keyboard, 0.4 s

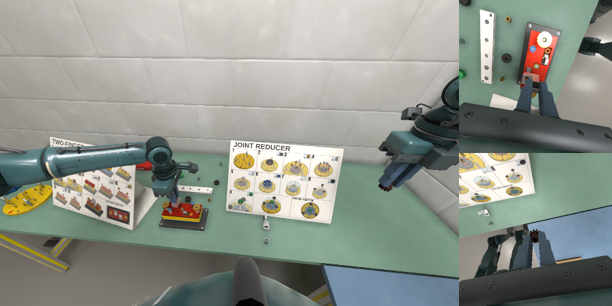R 380 273 243, 1 100 -1, 100 -1 -9, 13. L -196 460 331, -1 100 0, -9 0 -100, 13. Base. Head 5 38. Camera 600, 0 62 79, 100 0 0

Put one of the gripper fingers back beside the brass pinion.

R> x13 L> d1 f4 x13
